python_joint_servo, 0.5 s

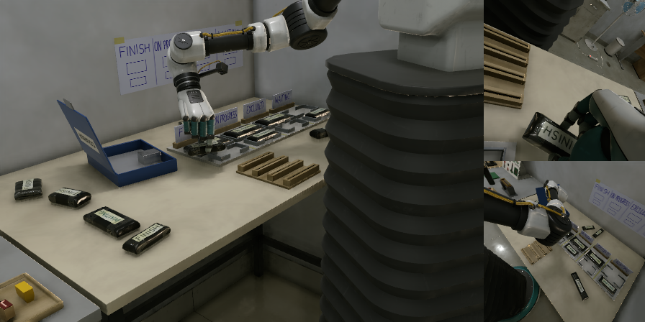R joints -2 54 88 91 -91 -99, 305 -432 73, 1 1 -100, -9 100 1, 19, tips 15 23 124, 16 69 125, 6 45 63, -10 43 56, -22 41 51. Torso joints 449. Base. Camera 549 689 476, -27 -89 -37, -95 30 -3
arm.servo_j([-0.040, 0.935, 1.528, 1.580, -1.587, -1.719])
arm.gripper.move(0.019)
arm.move_thumb(0.015, 0.023, 0.124)
arm.move_index(0.016, 0.069, 0.125)
arm.move_middle(0.006, 0.045, 0.063)
arm.move_ring(-0.010, 0.043, 0.056)
arm.move_little(-0.022, 0.041, 0.051)
torso.move(0.449)
base.move(0.000, 0.000, 0.000)

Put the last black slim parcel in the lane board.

arm.servo_j([-0.121, 1.033, 1.438, 1.605, -1.722, -2.123])
arm.gripper.move(0.004)
arm.move_thumb(0.017, 0.045, 0.118)
arm.move_index(0.018, 0.048, 0.119)
arm.move_little(-0.021, 0.041, 0.051)
